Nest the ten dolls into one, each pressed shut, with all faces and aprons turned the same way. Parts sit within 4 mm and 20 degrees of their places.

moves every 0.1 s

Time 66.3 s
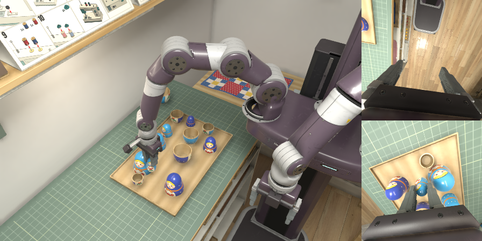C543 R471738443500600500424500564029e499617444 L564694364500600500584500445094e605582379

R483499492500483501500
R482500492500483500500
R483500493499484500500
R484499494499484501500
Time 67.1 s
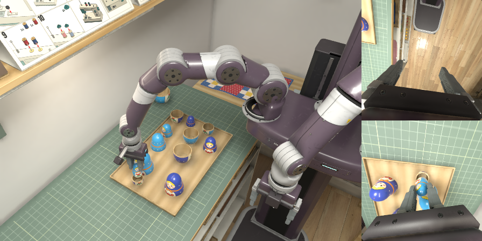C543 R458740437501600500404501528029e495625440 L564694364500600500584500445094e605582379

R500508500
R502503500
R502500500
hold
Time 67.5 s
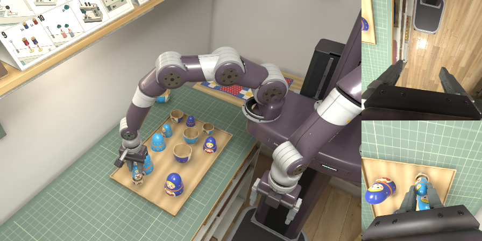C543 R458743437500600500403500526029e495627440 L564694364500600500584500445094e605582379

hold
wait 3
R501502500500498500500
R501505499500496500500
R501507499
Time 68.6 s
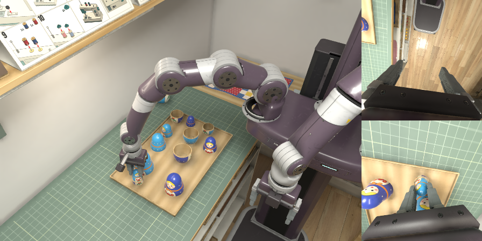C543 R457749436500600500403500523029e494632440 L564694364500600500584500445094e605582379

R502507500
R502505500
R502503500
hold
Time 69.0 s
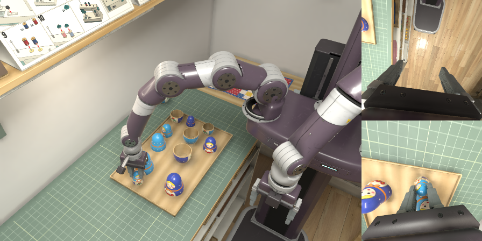C543 R457751436500600500403500523029e494635440 L564694364500600500584500445094e605582379

hold
hold
R501499500500500500515
R501499500500500500512
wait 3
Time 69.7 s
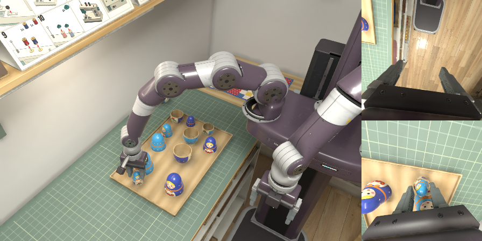C543 R457752436500600500403500523041e494635440 L564694364500600500584500445094e605582379

hold
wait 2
R501492501
R501485502
R503475505500502500500
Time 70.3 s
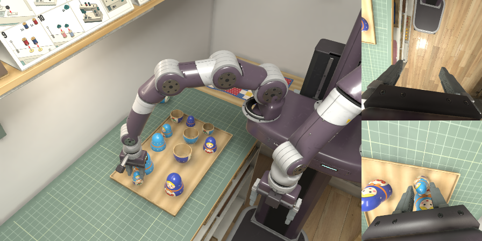C543 R457749437500600500403500523041e494632440 L564694364500600500584500445094e605582379

R507469510500506500507
R514473520500510500500
R522482530500514500500
R525489536500516499500
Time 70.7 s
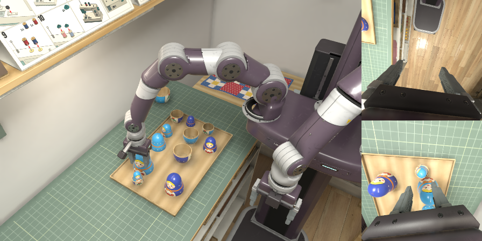C543 R462739444499600500406499535048e497621445 L564694364500600500584500445094e605582379

R526493537500515499500
R526496537500514499500
R526497538500513500500
R526498539501513500500
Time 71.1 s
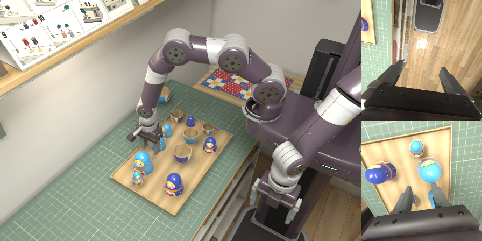C543 R472737460500600499416500554048e500616456 L564694364500600500584500445094e605582379

R526498539501513500500
R527499538501512500500
R527499538500511499500
R527500538500512499500
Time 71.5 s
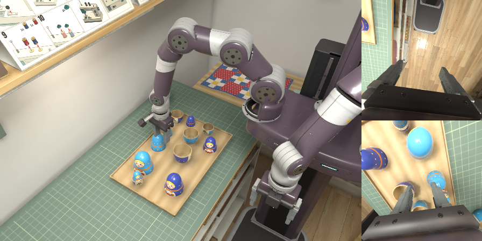C543 R483737476500600499426500568048e505614469 L564694364500600500584500445094e605582379

R526500538501512500500
R526500538501512500500
R526500538501512500500
R526500538500512500500
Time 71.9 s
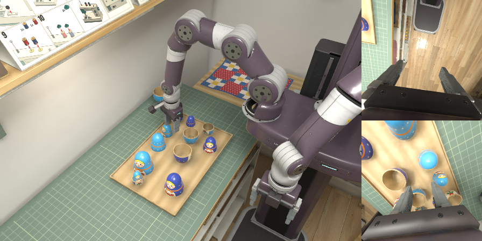C543 R493737492499600500440500580048e512613482 L564694365500600500584500445094e605582379

R526501538500512499500
R526501538501512499500
R526502537501512500500
R527503536501512500500
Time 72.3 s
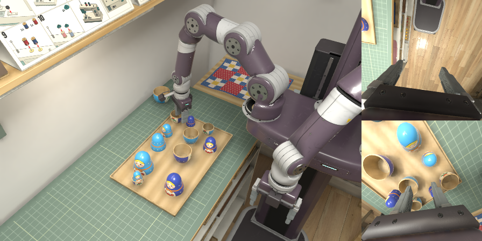C543 R502737506500600500452500588048e520614493 L565694365500600500584500445094e605582379

R527505536501513499500
R525510534501512499500
R520516529501511500500
R512522518
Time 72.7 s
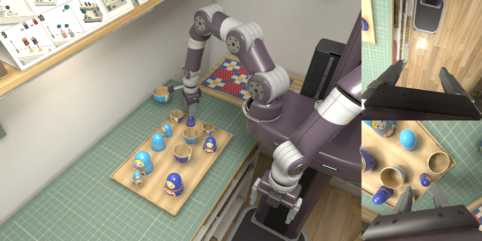C543 R513742521500600500470500595048e527619503 L565694365500600500584500445094e605582379

R506525508
R502520502
R501511500
R501504500 L501500499
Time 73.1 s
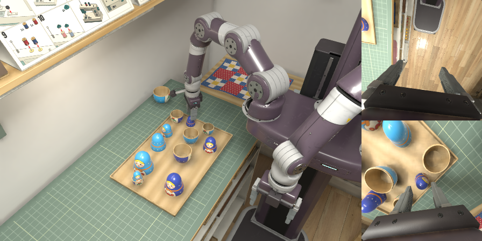C543 R515750524500600500472500596048e527627506 L564694365500600500584500445094e605582379

R501501500500501500500
hold
hold
R500499499
hold
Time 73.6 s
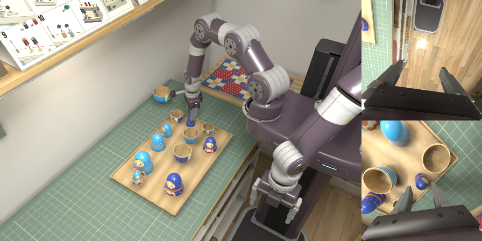C543 R515751524500600500473500596048e527627506 L565694365500600500584500445094e605582379

hold
hold
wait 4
R500502499
R499506499
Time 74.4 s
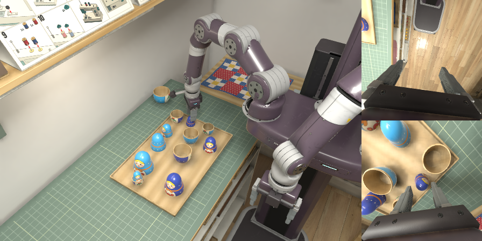C543 R515752524500600500473500596048e527628506 L565694365500600500584500445094e605582379

R498509499
R499510500
R500510500
R500509499
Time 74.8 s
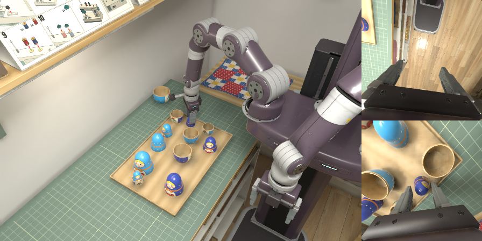C543 R514756524500600500473500596048e526632507 L565694365500600500584500445094e605582379

R500506499
R500503500
hold
hold
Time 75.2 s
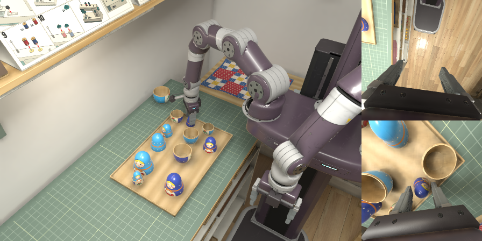C543 R514758524500600500473500596048e526634507 L565694365500600500584500445094e605582379

R501499499500500500460
R501499499500500500460
R501499499500500500462
hold
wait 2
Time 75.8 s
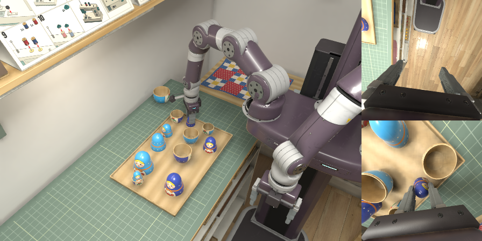C543 R514758524500600500473500596035e526634507 L565694365500600500584500445094e605582379

R500493500
R500485500
R500473499500499500500
R499464497500497500500
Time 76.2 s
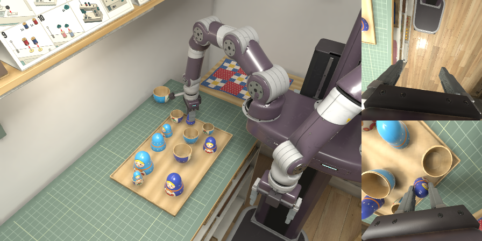C543 R514752524500600500472500596035e527628506 L565694365500600500584500445094e605582379

R496462494500491500500
R494467490500485500500
R492476486499482500500
R491483484499481500500
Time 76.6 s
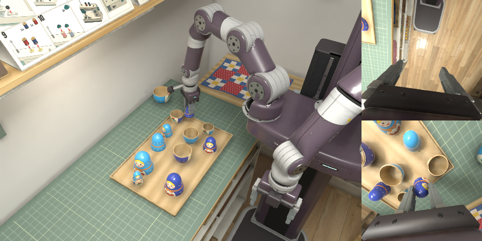C543 R511739520500600500455499589035e527616501 L565694365500600500584500445094e605582379

R490488483500481500500
R490490482500482500500
R489491481499482500500
R488493481499481500500
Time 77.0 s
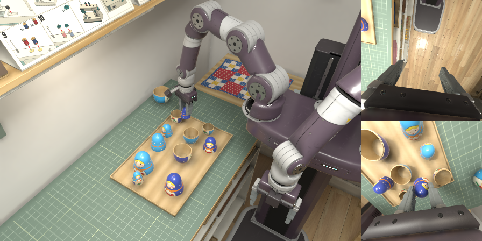C543 R506734513500600500433500574035e523612496 L565694365500600500584500445094e605582379

R487494480500481500500
R487495478500481500500
R487495478500482500500
R487496477499482500500
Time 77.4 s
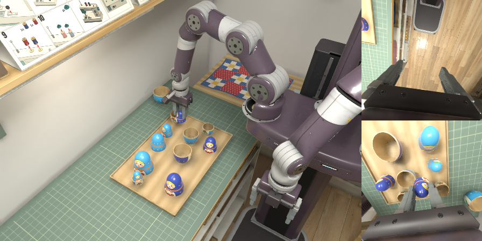C543 R501733505500600500417500556035e519610489 L565694365500600500584500445094e605582379

R487496477499482500500
R486496477499481501500
R487497477500481501500
R487498477500481500500
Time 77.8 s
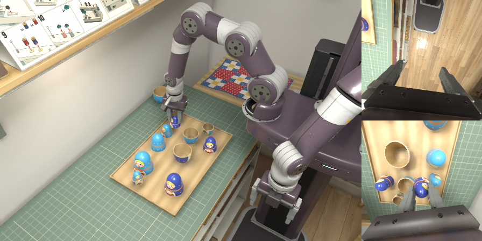C543 R495731494500600500404500528035e515608482 L564694365500600500584500445094e605582379

R487498476500482500500
R486497476499482500500
R485497476499482500500
R485498477499482500500
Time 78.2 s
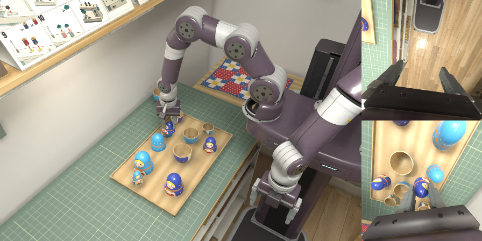C543 R488731484500600500400501501035e510608474 L564694365500600500584500445094e605582379

R485499476500481501500
R485499475500481501500
R485498475499482500500
R485498476499482500500
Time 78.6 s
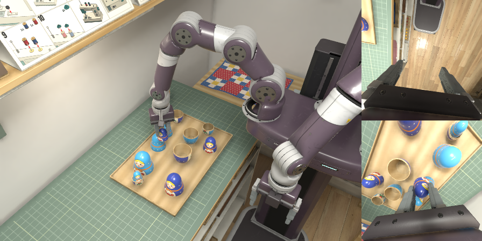C543 R482731475500600500403500477035e507609466 L564694365500600500584500445094e605582379

R485499476499481500500
R485500476500481501500
R485500476500482501500
R486500475500481500500
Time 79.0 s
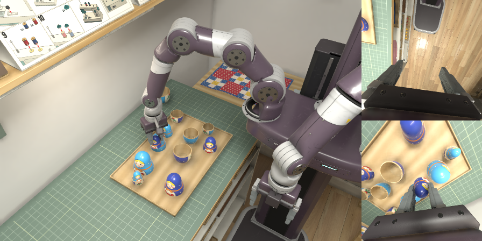C543 R475731464500600500414500449035e504610458 L564694365500600500584500445094e605582379

R486501476499481500500
R485501477499482501500
R485500478499482501500
R485500478500482500500
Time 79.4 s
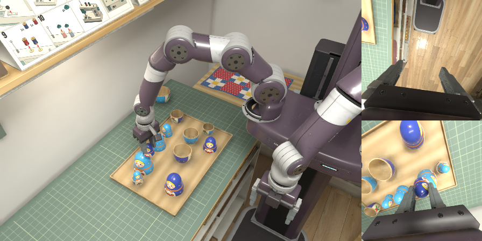C543 R468732454500600500431500428035e501613452 L564694364500600500584500445094e605582379

R486501477500481500500
R487502477500481500500
R488503478499482501500
R488504479499482501500
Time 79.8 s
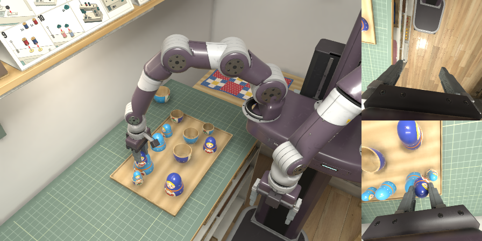C543 R462733444501600500453500412035e499617445 L564694364500600500584500445094e605582379

R489507481499482501500
R490512483500483500500
R495520489500490500500
R499526495
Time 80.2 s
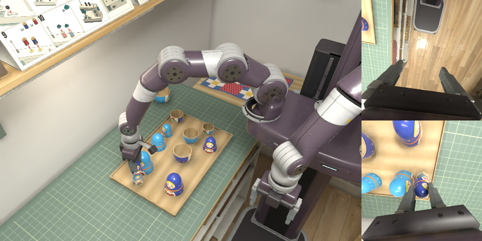C543 R458739437501600500474501403034e496624440 L564694364500600500584500445094e605582379

R501525500
R501520501
R502513500
R502507500
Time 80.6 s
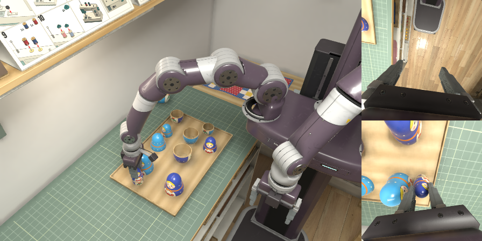C543 R458748437501600500474500403034e495632440 L564694365500600500584500445094e605582379

R502502500
hold
hold
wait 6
R502499501
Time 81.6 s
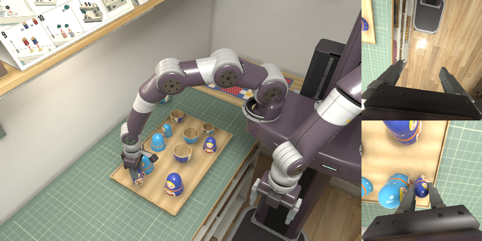C543 R458749437501600500474500403035e495632440 L564694364500600500584500445094e605582379

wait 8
R501499500
hold
R501500500
R501500500
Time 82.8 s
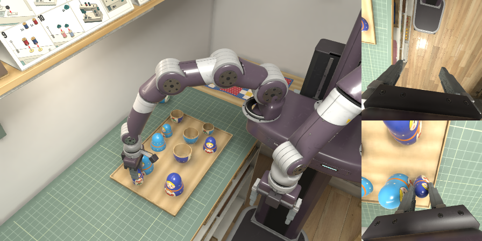C543 R458749437501600500474500403035e495633440 L564694364500600500584500445094e605582379

R501501500
R501501500
R501501500
R501501500
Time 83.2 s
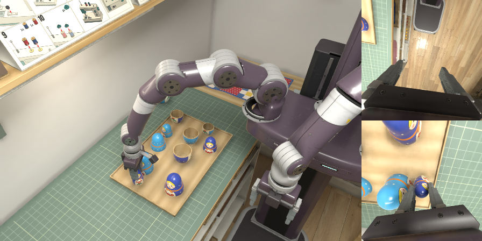C543 R458750437501600500474500403035e494634440 L564694364500600500584500445094e605582379

R501501500
R501502500
hold
hold
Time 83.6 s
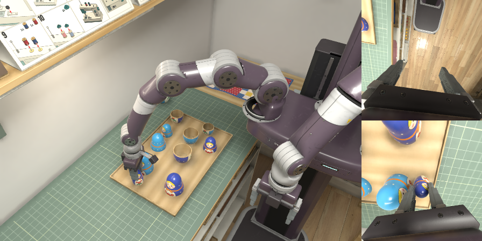C543 R458750437501600500474500403034e494634440 L565694364500600500584500445094e605582379

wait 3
R502499500
R502497500
R502494500
R502491501
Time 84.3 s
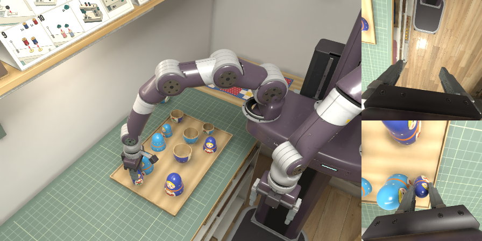C543 R458749436501600500474500403035e495633440 L564694364500600500584500445094e605582379

R502491501
R502493500
hold
hold
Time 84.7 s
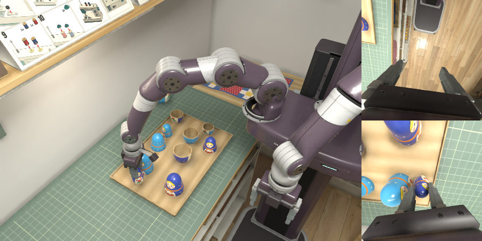C543 R458747437501600500474500403035e495631440 L564694364500600500584500445094e605582379

hold
R501493501
R502485501
R502473502
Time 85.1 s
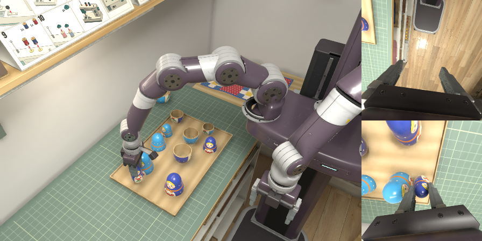C543 R458744437500600500474500403035e495628440 L564694364500600500584500445094e605582379

R504464504500502500500
R510462510500507500500
R518465516500511499500
R525475522500513499500
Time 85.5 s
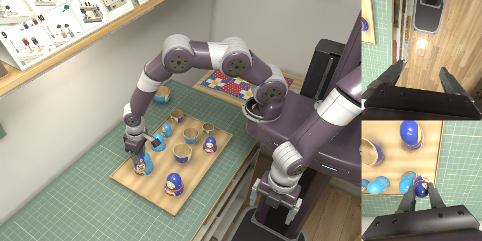C543 R463729442500600499463499407035e500615443 L564694364500600500584500445094e605582379

R530483527500514499500
R534488529500514499500
R535489529500514499500
R534491529501514500500
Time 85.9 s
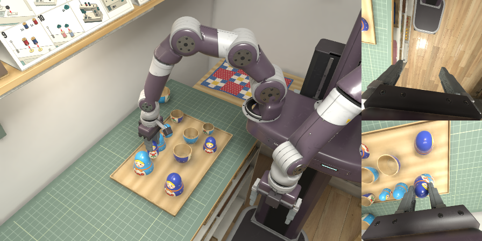C543 R476724453500600499445499416035e506605451 L564694365500600500584500445094e605582379

R534493530501513500500
R534496531500512499500
R535497531500512499500
R535498531501513499500
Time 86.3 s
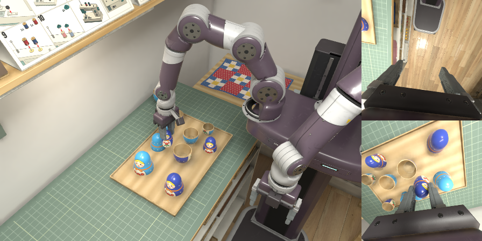C543 R489723466500600499431499427034e512600460 L564694365500600500584500445094e605582379

R533499531501512500500
R533499531501512500500
R533499530500512499500
R533500530500512499500
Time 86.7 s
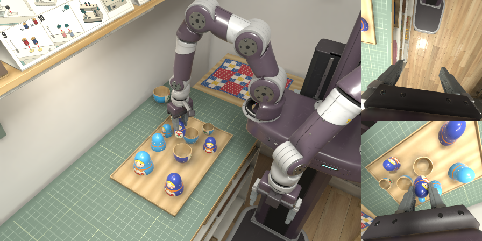C543 R503722479500600499420499441034e518598470 L564694365500600500584500445094e605582379

R534501530501512500500
R534501529501512500500
R534501528500512499500
R534502530500512499500e518501530
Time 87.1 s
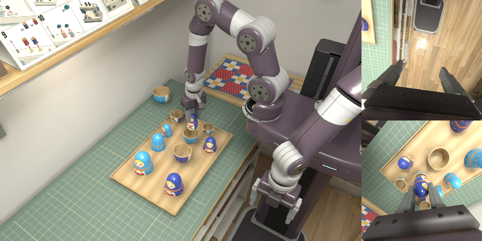C543 R516723491500600499411500455034e526598481 L565694365500600500584500445094e605582379

R535503531501513500500 Le500501501
R534505531501513500500e522505531
R533509529500513500500e519508534 Le502502501
R528515527500512500500e514515537
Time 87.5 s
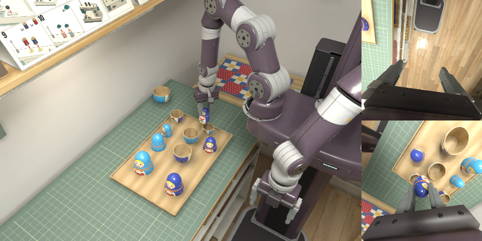C543 R530727503500600499404500473034e534599495 L565694365500600500584500445094e605581379

R523523523500509500500
R513524515501505500500
R505524505501502500500
R501518500
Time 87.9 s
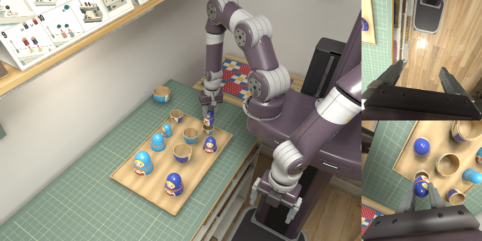C543 R534737509500600499402500479034e537609504 L565694365500600500584500445094e604581379

R500511499
R501505498
R501501499
hold
hold
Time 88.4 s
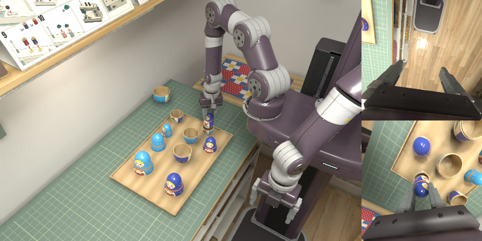C543 R534739509500600500402500479034e536612506 L565694365500600500584500445094e604581379

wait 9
R500500499
hold
hold
hold
R501501499 Le504504502
